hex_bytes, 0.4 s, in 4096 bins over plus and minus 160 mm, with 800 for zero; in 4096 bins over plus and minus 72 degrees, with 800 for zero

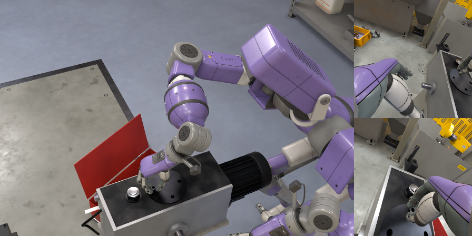R -20 1049 758, 1 100 0, -100 1 -7, 7, tips 16 36 124, 24 58 126, 6 59 124, -10 40 60. L 222 1014 627, -38 66 64, 68 -27 68, 96, tips 15 12 123, 21 -106 124, 4 -106 125, -13 -107 122. Camera 1690, 3 71 70, 100 -4 0

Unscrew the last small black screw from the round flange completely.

7F88097FB7FC7F2335FFF7F77BC82280681F81080282380D8008077EC801800801800800800000800800800800800800800800800800800800
